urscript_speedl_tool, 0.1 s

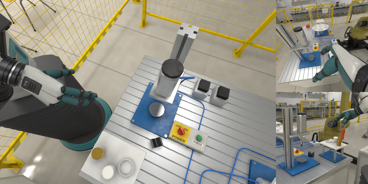R -172 363 199, 49 76 44, 66 1 -75, 96, tips 15 -12 123, 23 106 124, 6 106 125, -10 40 66, -21 39 60. Camera 716, 0 90 43, 100 0 0

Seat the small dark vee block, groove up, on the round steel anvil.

speedl(in_tool([-0.036, 0.007, 0.073, 0.03, -0.06, 0.03]), a=5)
rq_move(0)
set_thumb([0.000, 0.000, 0.000])
set_index([0.000, 0.000, 0.000])
set_middle([0.000, 0.000, 0.000])
set_ring([0.000, 0.000, 0.000])
set_little([0.000, 0.000, 0.000])
